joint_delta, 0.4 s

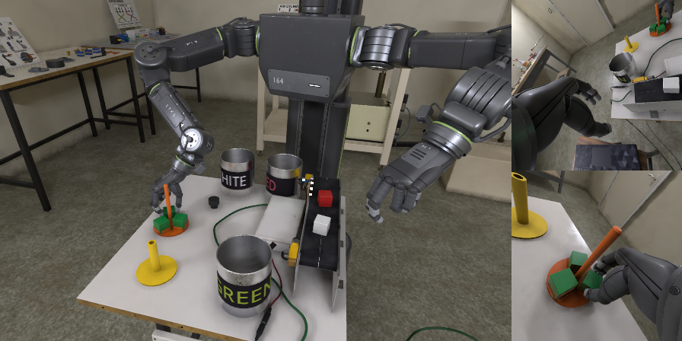R joints 80 37 -119 103 34 -74 135, 520 -187 690, 10 11 -99, 73 -69 0, 25, tips 13 19 104, 20 57 105, 6 57 105, -9 36 47, -18 35 43. L joints 109 70 -115 93 111 -48 -26, 548 340 902, 0 0 -100, -77 64 0, 44, tips 13 -11 104, 20 -68 106, 5 -68 105, -8 -34 55, -19 -34 49. Torso joints 622. Base. Camera 1010 344 1196, -77 -42 -48, -48 87 2

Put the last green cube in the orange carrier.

R500500500500500500500503t500498500i500502500m500502500r500500500l500500500 L500500500500500500500501t500501500i500500500r500500500l500500500 B500500500
